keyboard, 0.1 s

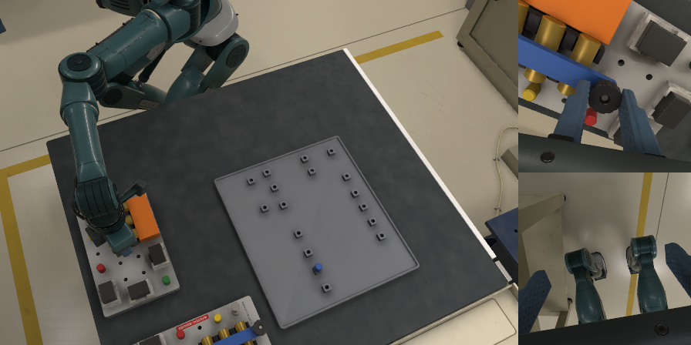R -601 806 889, 0 100 0, -63 0 77, 110. L -248 956 378, 0 100 -1, 62 -1 -79, 29. Base. Camera 1034, 4 86 51, 100 -4 0

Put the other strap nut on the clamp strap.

L> e12 x29
